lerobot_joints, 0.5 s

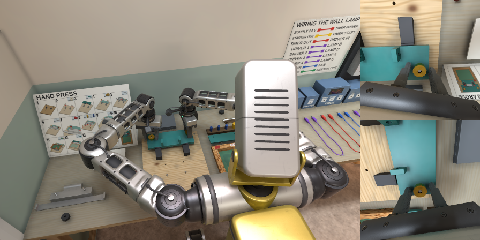R joints 98 -10 -100 54 -78 86 -35, 488 93 65, 0 0 -100, 99 14 0, 42. L joints 97 50 -97 91 94 -89 25, 488 269 65, 0 0 -100, 26 96 0, 42. Torso joints 322. Base. Camera -216 229 814, 72 -10 -68, -17 -99 -3
{"right_j1.pos": 97.6, "right_j2.pos": -9.5, "right_j3.pos": -99.6, "right_j4.pos": 54.1, "right_j5.pos": -77.5, "right_j6.pos": 85.7, "right_j7.pos": -35.5, "right_grip.pos": 38, "left_j1.pos": 97.1, "left_j2.pos": 50.2, "left_j3.pos": -96.6, "left_j4.pos": 90.6, "left_j5.pos": 94.4, "left_j6.pos": -89.0, "left_j7.pos": 24.8, "left_grip.pos": 38, "t1.pos": 321.6, "forward.pos": 0.0, "left.pos": 0.0, "turn_left.pos": 0.0}

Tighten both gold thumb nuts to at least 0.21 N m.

{"right_j1.pos": 96.1, "right_j2.pos": -9.5, "right_j3.pos": -96.7, "right_j4.pos": 53.9, "right_j5.pos": -80.5, "right_j6.pos": 87.3, "right_j7.pos": -98.3, "right_grip.pos": 38, "left_j1.pos": 98.2, "left_j2.pos": 50.0, "left_j3.pos": -98.0, "left_j4.pos": 90.3, "left_j5.pos": 95.3, "left_j6.pos": -88.5, "left_j7.pos": 87.3, "left_grip.pos": 38, "t1.pos": 320.9, "forward.pos": 0.0, "left.pos": 0.1, "turn_left.pos": 0.0}
